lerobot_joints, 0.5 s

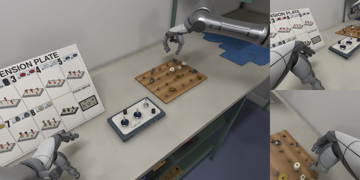R joints 37 78 -29 99 73 -61 19, 668 -502 120, 0 1 -100, 99 17 0, 32, tips 15 27 134, 26 75 135, 7 75 135, -11 43 71. L joints 62 75 -72 117 -106 26 -134, 532 126 78, -6 -45 -89, -91 40 -15, 104, tips 9 10 133, 25 -112 135, 6 -113 135, -11 -113 131. Torso joints 681. Base. Camera 189 160 601, 56 -47 -68, -67 -74 -4
{"right_j1.pos": 36.5, "right_j2.pos": 77.9, "right_j3.pos": -29.4, "right_j4.pos": 99.4, "right_j5.pos": 73.3, "right_j6.pos": -60.8, "right_j7.pos": 18.6, "right_grip.pos": 31, "right_thumb_x.pos": 14.6, "right_thumb_y.pos": 26.5, "right_thumb_z.pos": 133.7, "right_index_x.pos": 25.8, "right_index_y.pos": 74.8, "right_index_z.pos": 135.1, "right_middle_x.pos": 7.2, "right_middle_y.pos": 75.3, "right_middle_z.pos": 135.0, "right_ring_x.pos": -10.6, "right_ring_y.pos": 43.0, "right_ring_z.pos": 71.4, "left_j1.pos": 62.1, "left_j2.pos": 74.7, "left_j3.pos": -71.6, "left_j4.pos": 117.1, "left_j5.pos": -106.2, "left_j6.pos": 26.1, "left_j7.pos": -133.7, "left_grip.pos": 100, "left_thumb_x.pos": 8.8, "left_thumb_y.pos": 9.9, "left_thumb_z.pos": 133.1, "left_index_x.pos": 24.9, "left_index_y.pos": -112.5, "left_index_z.pos": 134.8, "left_middle_x.pos": 6.5, "left_middle_y.pos": -112.6, "left_middle_z.pos": 135.3, "left_ring_x.pos": -11.4, "left_ring_y.pos": -113.3, "left_ring_z.pos": 131.3, "t1.pos": 680.5, "forward.pos": 0.0, "left.pos": 0.0, "turn_left.pos": 0.0}

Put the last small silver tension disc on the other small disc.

{"right_j1.pos": 37.2, "right_j2.pos": 75.0, "right_j3.pos": -30.4, "right_j4.pos": 87.1, "right_j5.pos": 73.3, "right_j6.pos": -58.3, "right_j7.pos": 12.0, "right_grip.pos": 31, "right_thumb_x.pos": 14.8, "right_thumb_y.pos": 26.3, "right_thumb_z.pos": 133.8, "right_index_x.pos": 25.8, "right_index_y.pos": 74.9, "right_index_z.pos": 135.1, "right_middle_x.pos": 7.2, "right_middle_y.pos": 75.3, "right_middle_z.pos": 135.0, "right_ring_x.pos": -10.5, "right_ring_y.pos": 43.0, "right_ring_z.pos": 71.5, "left_j1.pos": 62.1, "left_j2.pos": 74.8, "left_j3.pos": -71.6, "left_j4.pos": 117.1, "left_j5.pos": -106.2, "left_j6.pos": 26.1, "left_j7.pos": -133.8, "left_grip.pos": 100, "left_thumb_x.pos": 8.8, "left_thumb_y.pos": 9.9, "left_thumb_z.pos": 133.1, "left_index_x.pos": 24.9, "left_index_y.pos": -112.5, "left_index_z.pos": 134.8, "left_middle_x.pos": 6.5, "left_middle_y.pos": -112.6, "left_middle_z.pos": 135.3, "left_ring_x.pos": -11.4, "left_ring_y.pos": -113.3, "left_ring_z.pos": 131.3, "t1.pos": 680.5, "forward.pos": 0.0, "left.pos": 0.0, "turn_left.pos": 0.0}
